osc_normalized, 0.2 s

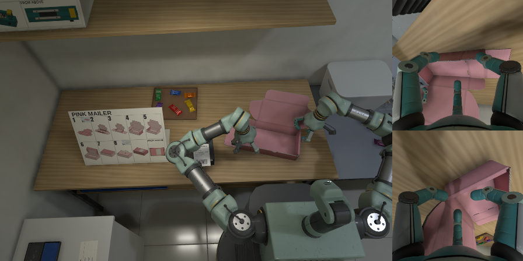R 492 -149 90, -2 17 -99, -27 95 17, 45, tips 0 -28 133, 28 18 133, -25 15 133. L 427 119 118, 0 -31 -95, -1 95 -31, 78, tips 0 47 146, 41 -23 147, -41 -24 147. Base. Camera -113 335 1192, 50 2 -86, -2 -100 -4

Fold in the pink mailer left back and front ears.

[0.017, 0.054, 0.027, -0.077, -0.092, 0.361, 0.42, 0.000, 0.000, 0.000, -0.014, -0.021, 0.001, 0.000, 0.000, 0.000, 0.000, 0.000, 0.000, 0.000, 0.000, 0.000, -0.10, 0.000, 0.000, 0.000, 0.000, 0.000, 0.000, 0.000, 0.000, 0.000, 0.000, 0.000, 0.000]
